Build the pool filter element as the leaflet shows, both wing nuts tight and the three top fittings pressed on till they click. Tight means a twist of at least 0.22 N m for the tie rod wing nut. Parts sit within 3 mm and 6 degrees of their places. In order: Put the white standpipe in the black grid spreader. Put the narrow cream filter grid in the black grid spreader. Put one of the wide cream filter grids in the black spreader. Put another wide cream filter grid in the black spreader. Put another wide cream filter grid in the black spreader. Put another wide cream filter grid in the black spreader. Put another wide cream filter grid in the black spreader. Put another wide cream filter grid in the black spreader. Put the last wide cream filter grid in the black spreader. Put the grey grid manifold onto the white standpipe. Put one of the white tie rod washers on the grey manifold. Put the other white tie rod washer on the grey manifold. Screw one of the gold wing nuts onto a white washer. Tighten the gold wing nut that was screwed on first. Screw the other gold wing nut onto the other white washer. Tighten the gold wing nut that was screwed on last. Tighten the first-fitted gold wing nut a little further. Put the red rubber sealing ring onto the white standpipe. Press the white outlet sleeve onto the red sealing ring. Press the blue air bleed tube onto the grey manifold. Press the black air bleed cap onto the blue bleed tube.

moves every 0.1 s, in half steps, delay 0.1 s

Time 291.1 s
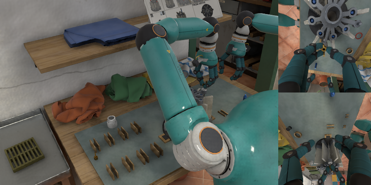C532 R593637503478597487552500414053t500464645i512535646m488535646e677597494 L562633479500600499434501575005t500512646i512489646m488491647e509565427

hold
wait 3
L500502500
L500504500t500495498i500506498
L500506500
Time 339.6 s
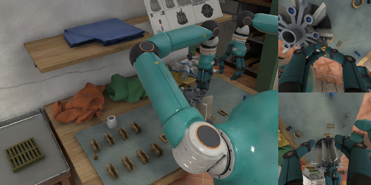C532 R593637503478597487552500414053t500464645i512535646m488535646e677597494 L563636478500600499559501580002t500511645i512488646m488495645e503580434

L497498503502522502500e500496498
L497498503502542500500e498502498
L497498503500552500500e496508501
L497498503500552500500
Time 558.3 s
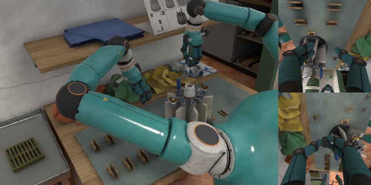C532 R548619501496600506554507416008t500486645i512512647m488511646e620582501 L496634462526595516449499586053t500536645i512465647m488465647e459583382

R450494433491504496500e441490482
R456502440493502495500
R463506451495502497500
R474520467
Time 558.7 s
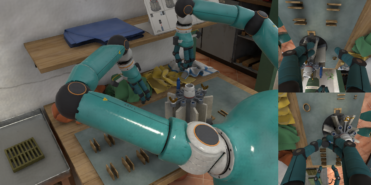C532 R539618487500600501552501415008t500486645i512512647m488511646e608581497 L496633462526595516449499586053t500536645i512465647m488465647e459583382

R484520483
R494516493
R500506498
hold
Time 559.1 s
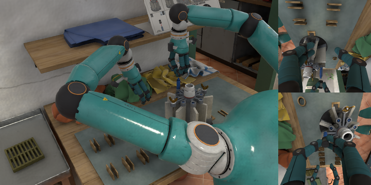C532 R536621484500600500552500414008t500486645i512512647m488511646e606582497 L496634462526595516449499586053t500536645i512465647m488465647e459583382

hold
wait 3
R500502500498500498500
R500504500
R498506500498500498500
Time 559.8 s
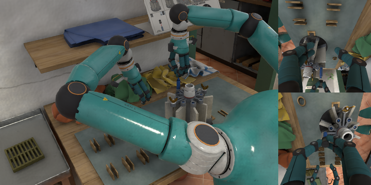C532 R536621484500600499552499414008t500486645i512512647m488511646e606582497 L496634462526595516449499586053t500536645i512465647m488465647e459583382

R500506500
R500506500
R500506500
hold
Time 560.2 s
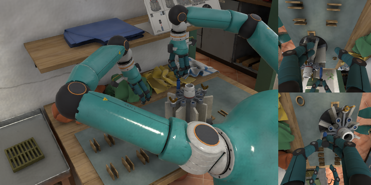C532 R536623484501600498552498415008t500486645i512512647m488511646e606583498 L496634462526595516449499586053t500536645i512465647m488465647e459583382

R500504500
R500506500
R500506500
hold
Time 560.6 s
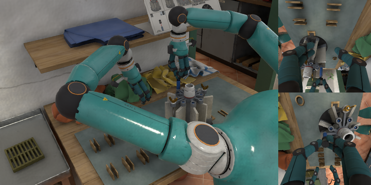C532 R536624483501600498552498415008t500486645i512512647m488511646e606584498 L496634462526595516449499586053t500536645i512465647m488465647e459583382

hold
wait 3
R500502500t500512495i500491497m500492497
R500504500t500514494i500489496m500490496
R500506500t500514494
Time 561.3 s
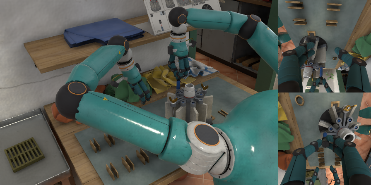C532 R536624483501600498552498415007t500487645i512512647m488511646e606584498 L496634462526595516449499586053t500536645i512465647m488465647e459583382

Rm500489496
R500504500
R500506500
R500506500
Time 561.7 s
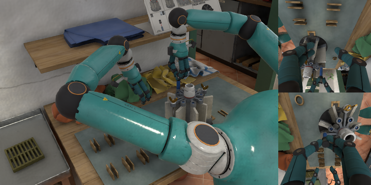C532 R536625483501600498552498415007t500487645i512512647m488510646e606584498 L496634462526595516449499586053t500536645i512465647m488465647e459583382

R500508500
hold
R500510500
hold
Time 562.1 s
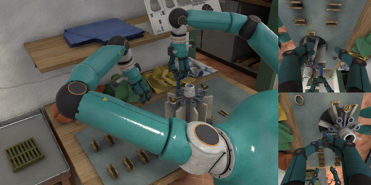C532 R536625483501600499552498414007t500487645i512512647m488510646e606585498 L496634462526595516449499586053t500536645i512465647m488465647e459583382

R500510500
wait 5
R500506500
R500502500
R500500500
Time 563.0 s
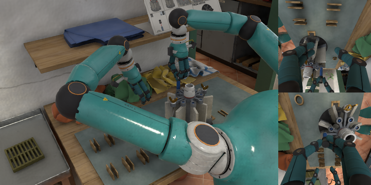C532 R536625483501600498552498414007t500487645i512512647m488510646e606585498 L496634462526595516449499586053t500536645i512465647m488465647e459583382

R500496500
R500494500
R500494500
R500494500
hold
R500498500
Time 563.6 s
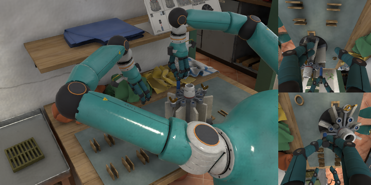C532 R536624483501600498552498414007t500487645i512512647m488510647e606584498 L496633462526595516449499586053t500536645i512465647m488465647e459583382

hold
hold
R500498500
R500494500
R500492500e501490496
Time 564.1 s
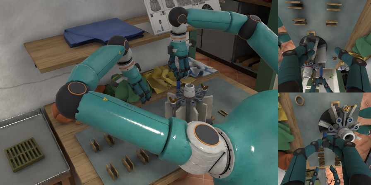C532 R536624483501600498552498414006t500487645i512512647m488510647e606584498 L496634462526595516449499586053t500536645i512465647m488465647e459583382

R500492500
R500494500
R500494500
hold
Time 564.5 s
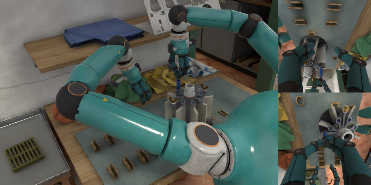C532 R536622483501600498552498414006t500487645i512512647m488510647e606583497 L496633462526595516449499586053t500536645i512465647m488465647e459584382

hold
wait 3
R498502500498500498500t500515493i500487495
R498504502495500497500m500489495
R498504502495500497500
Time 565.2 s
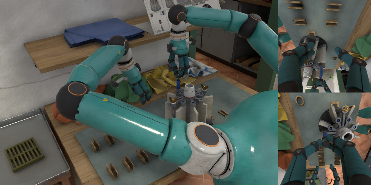C532 R535622484502600497552496415006t500487645i512511647m488510646e606583497 L496634462526595516449499586053t500536645i512465647m488465647e459584382

R500504500
R502506500
R502506500
R500506500
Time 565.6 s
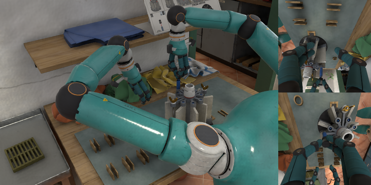C532 R536623484503600496552495415006t500487645i512511647m488510646e605584497 L496634462526595516449499586053t500536645i512465647m488465647e459584382

R500506500
R500508500
R500508500
R500506500
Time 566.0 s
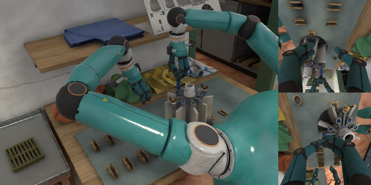C532 R536625484503600496552495415006t500487645i512511647m488510646e606585498 L496634462526595516449499586053t500536645i512465647m488465647e459584382

R500506500
R500510500
R500512502
R500514502
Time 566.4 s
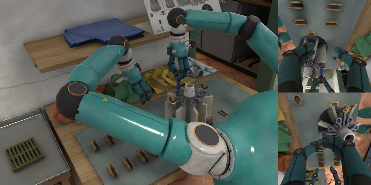C532 R536625484502600496552495415006t500488645i512511647m488510646e606585498 L496634462526595516449499586053t500536645i512465647m488465647e459584382

R500514502
R500516500
hold
R500518502
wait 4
R500512502
R500508502
R500504500
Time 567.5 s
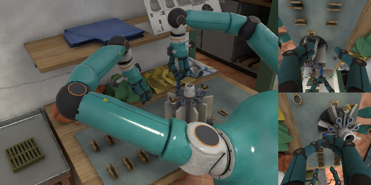C532 R536626484502600496552495415006t500488645i512511647m488510646e606585498 L497634462526595516449499586053t500536645i512465647m488465647e459584382

R500500500
R500498500
R500496500
hold
R500494500
hold
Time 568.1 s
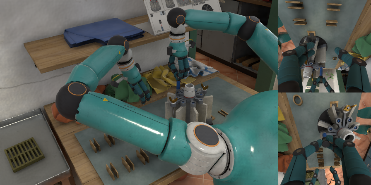C532 R536625484503600496552495415006t500487645i512511647m488510646e605585498 L496634462526595516449499586053t500536645i512465647m488465647e459584382

hold
hold
hold
R500502500
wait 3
R500496500
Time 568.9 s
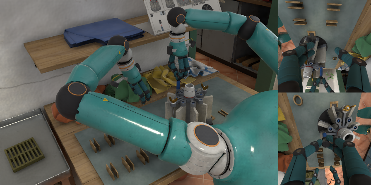C532 R536625484503600496552495415006t500488645i512511647m488510646e605585498 L496634462526595516449499586053t500536645i512465647m488465647e459584382

R500492500
R500488500
R500488500
R500488500
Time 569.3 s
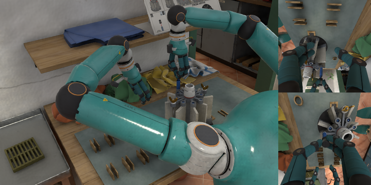C532 R536623484503600496552495415006t500488645i512511647m488510646e605584498 L496634462526595516449499586053t500536645i512465647m488465647e459584382

R498488500
R498490500
R500494500
hold
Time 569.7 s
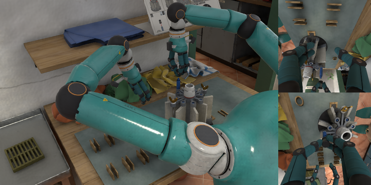C532 R535620484503600496552495415006t500488645i512511647m488510646e605583497 L496634462526595516449499586053t500536645i512465647m488465647e459584382

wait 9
R500502500
R500506500e502496500
R500508500
R500508500
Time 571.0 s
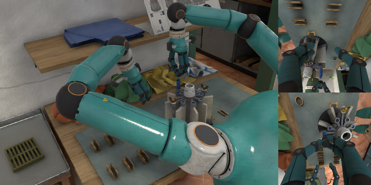C532 R536621484503600496552495415006t500488645i512511647m488510646e605583497 L496634462526595516449499586053t500536645i512465647m488465647e459584382

R500510500
R500508500
R500506500
R500506500
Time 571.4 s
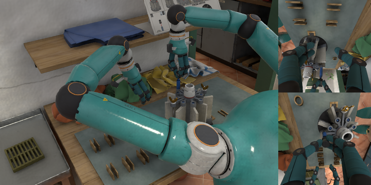C532 R536623484503600496552495415006t500488645i512511647m488510646e605583497 L496634462526595516449499586053t500536645i512465647m488465647e459584382

R500506500
R502506500
R502506500
R500508500
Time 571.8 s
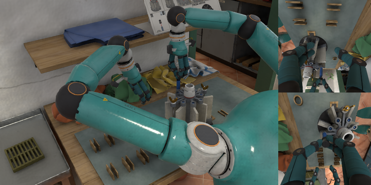C532 R536624483503600496552495415006t500488645i512511647m488510646e606584498 L496634462526595516449499586053t500536645i512465647m488465647e459584382

R500508500
R500506500
R500508500
R500510500
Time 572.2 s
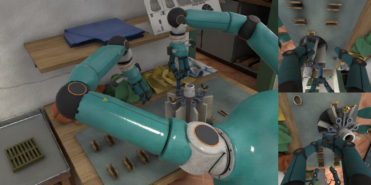C532 R536625483503600496552495415006t500488645i512511647m488510646e606585498 L496634462526595516449499586053t500536645i512465647m488465647e459584382

R500512500
R500516500
R500516500
R500518502
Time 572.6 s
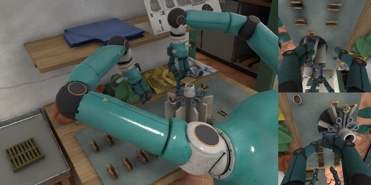C532 R536626483502600496552495415006t500487645i512511647m488510646e606585498 L497634462526595516449499586053t500536645i512465647m488465647e459584382

R500520502
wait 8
R500518502
R500516502
R500512500
R500510500
R500508502
R500506502
R500504500
R500502500
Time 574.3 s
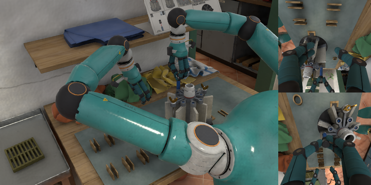C532 R536625483502600496552495415006t500488645i512511647m488510646e606585498 L496634462526595516449499586053t500536645i512465647m488465647e459584382

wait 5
Rt500512495i500490496m500491497
R500500500t500509497i500493497m500493498
Rt500507497i500494497m500494498
Rt500506498i500495498m500496499
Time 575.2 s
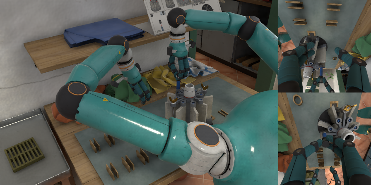C532 R536625483503600496552495415007t500487645i512512647m488510646e606585498 L496634462526595516449499586053t500536645i512465647m488465647e459584382

Rt500505498i500496498
Rm500497499
Rt500504499i500496499
Ri500497499m500497499
hold
hold
R500500500t500504499m500498500
R500498500
hold
Rt500503498m500497499
Ri500497499
hold
hold
hold
R500498500
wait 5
Rt500503499i500498499
Rm500498499
hold
hold
R500498500t500502499
hold
R500496500
Rm500499499
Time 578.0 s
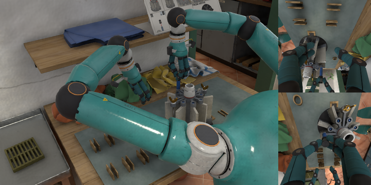C532 R536625483503600496552495415009t500486645i512513647m488511647e605585498 L496634462526595516449499586053t500536645i512465647m488465647e459584382

R500496500
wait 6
Rt500501500i500499500m500499500
Rt500501500i500500501m500501500
Rt500498500i500502500m500502500
Rt500497500i500503500m500503500
Rt500496500i500504499m500504500
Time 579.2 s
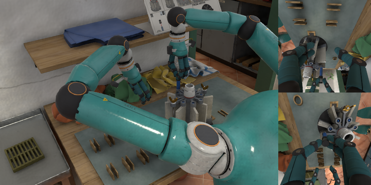C532 R536624483503600496552495415013t500484646i512515648m488513647e605585498 L496634462526595516449499586053t500536645i512465647m488465647e459584382

Rt500492500i500508499m500509500
Rt500485500i500515499m500516500
Rt500482500i500519500m500520500
hold
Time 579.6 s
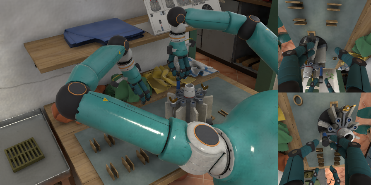C532 R536624483503600496552495415034t500473646i512525647m488524647e605585498 L496634462526595516449499586053t500536645i512465647m488465647e459584382

Ri500508500
hold
hold
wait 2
R500496500
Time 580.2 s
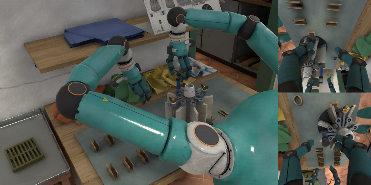C532 R536624483503600496552495415056t500463646i512536647m488536647e605585498 L496634462526595516449499586053t500536645i512465647m488465647e459584382

R500488500
R500478500
R500468500e499474488
R511460504e515460486
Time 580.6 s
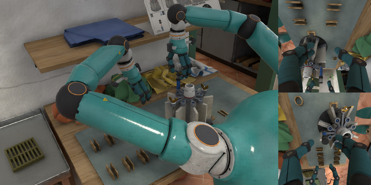C532 R536620484503600496552495415056t500463646i512536647m488536647e605582496 L496634462526595516449499586053t500536645i512465647m488465647e459584382

R531456510499500504500e538462498
R553466517499500506500e562482511
R570488521500500508500e580500521
R577504526498500509500e589512523
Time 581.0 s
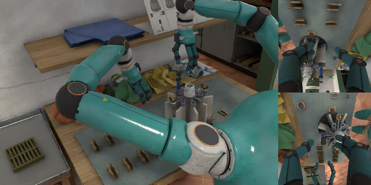C532 R546614487499600495552497415056t500463646i512536647m488536647e617578498 L496634462526595516449500586053t500536645i512465647m488465647e459584382

R577500526498500509500
R577506524497500507500
R579508522498500509500
R576516520498500509500
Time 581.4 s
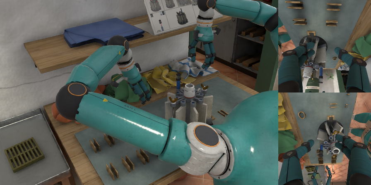C532 R560614491493600494552499415056t500463646i512536647m488536647e633580501 L496634462526595516449499586053t500536645i512465647m488465647e459584382

R574524518495502507500e591518496
R572530519495500507500e592520488
R571530517495500507500e590522482
R571534515493500508500e587526479
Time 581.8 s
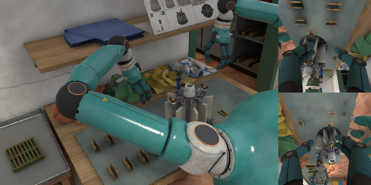C532 R576620495486599492552500414056t500463646i512536647m488536647e653584500 L496634462526595516449499586053t500536645i512465647m488465647e459584382

R571528515494500510500e588520470
R567532514495500507500e577522469
R558528512495500505500
R545522510497500505500
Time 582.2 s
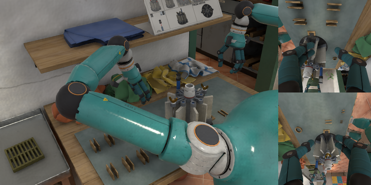C532 R591627498480597488552500414056t500463646i512536647m488536647e672589494 L497634462526595516449499586053t500536645i512465647m488465647e459584382

R532516507499500504500
R521510503
R509504502498500500500
hold
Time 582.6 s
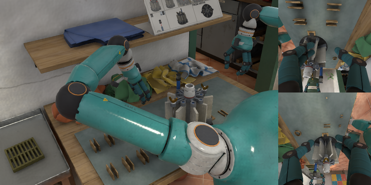C532 R597630499477597487552501414056t500463646i512536647m488536647e681591489 L496633462526595516449499586053t500536645i512465647m488465647e459584382

R500500500
hold
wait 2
L496498491t500501500i500499500m500499500
L493494477498500500500
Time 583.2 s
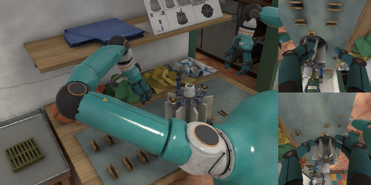C532 R598630499478596486552500414056t500463646i512536647m488536647e681591489 L496634462526595516449499586053t500536645i512465647m488465647e459584382

L490490463
L486488454498500502500t500501500i500499500m500499500
L485488450
L485486450498500502500
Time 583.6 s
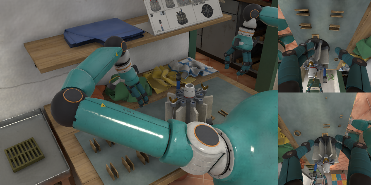C532 R597630499477596486552500414056t500463646i512536647m488536647e681591489 L494631454525596515449499586055t500537645i512465647m488465647e458584375

L485486450497500503500
L485488450
L488490456498500502500
L490492463498500502500
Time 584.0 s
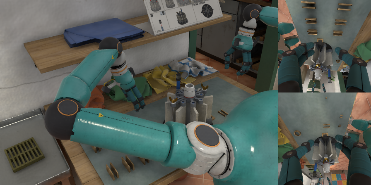C532 R598630499477596486552500414056t500463646i512536647m488536647e681591489 L490629443523596514449500586056t500537645i512464647m488464647e458584365

L492494473
L494496483498500500500
L496498491
hold
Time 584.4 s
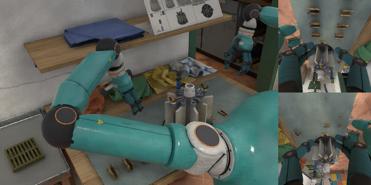C532 R598630499478596486552500414056t500463646i512536647m488536647e681591489 L489627438522597513449500586056t500537645i512464647m488464647e458585359

L500500500
hold
hold
hold
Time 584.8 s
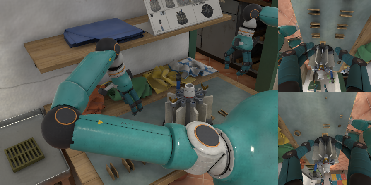C532 R598630499478596486552500414056t500463646i512536647m488536647e681591489 L489627438522597513449500586056t500537645i512464647m488464647e458585359

hold
hold
hold
hold
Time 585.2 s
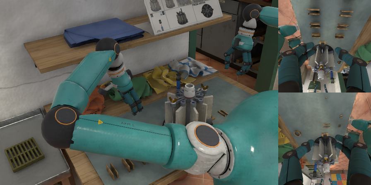C532 R598630499478596486552500414056t500463646i512536647m488536647e681591489 L489627438522597513449500586056t500537645i512464647m488464647e458585359

done
